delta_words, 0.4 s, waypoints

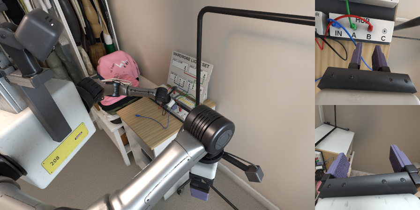R 68 441 245, 0 100 0, -40 0 -92, 94. L 13 814 977, 39 87 32, 56 5 -82, 26. Base. Camera 937, -7 63 78, 99 12 0

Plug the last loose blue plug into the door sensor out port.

R right 0 L left 42 up 15 away 2 tipnear 2 cw 7 tipleft 15 open 14 B500500500
